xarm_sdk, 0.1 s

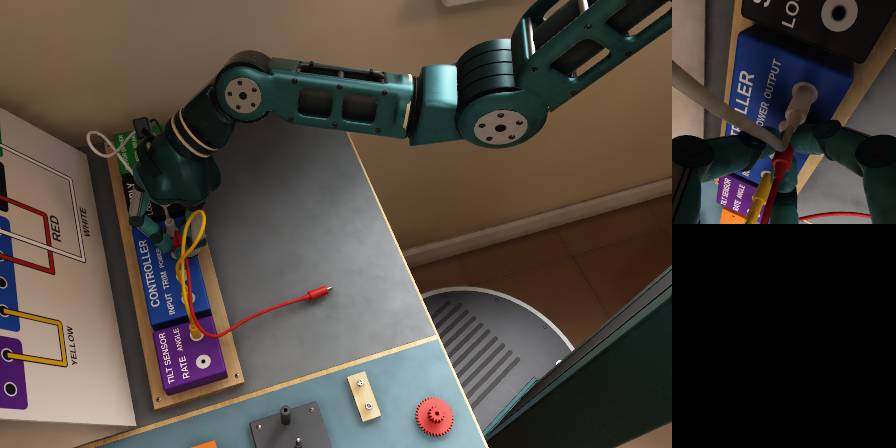R 388 401 64, -15 31 -94, -60 -79 -16, 10, tips 0 -12 151, 12 7 151, -12 7 152. Base. Camera -5 544 757, 35 -39 -85, -68 -73 6
arm.set_servo_cartesian([388.3, 400.6, 64.0, -170.3, 17.6, -34.3])
arm.set_gripper_position(55)
arm.move_thumb(0.0, -11.7, 151.2)
arm.move_index(12.1, 7.0, 150.7)
arm.move_middle(-11.8, 6.8, 151.9)
base.move(0.0, 0.0, 0.0)

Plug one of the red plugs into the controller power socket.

arm.set_servo_cartesian([388.5, 400.4, 63.2, -170.3, 17.6, -34.3])
arm.set_gripper_position(36)
arm.move_thumb(0.0, -8.9, 150.1)
arm.move_index(13.1, 6.0, 151.7)
arm.move_middle(-9.9, 3.9, 150.5)
